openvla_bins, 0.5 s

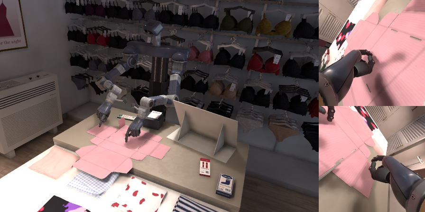R -388 111 1545, -29 90 33, -28 25 -93, 0, tips 33 78 94, 29 109 121, 6 40 64, -10 38 59, -22 37 55. L -157 202 1446, 4 90 43, 65 -35 68, 0, tips 33 -78 94, 29 -110 121, 6 -40 64, -10 -37 59, -22 -38 55. Base. Camera 820, 7 -91 -41

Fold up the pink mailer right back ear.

98 155 102 133 123 147 0 128 128 128 128 128 128 128 128 128 128 128 128 128 128 128 127 144 132 127 130 129 0 128 128 128 128 128 128 128 128 128 128 128 128 128 128 128 128 128 128
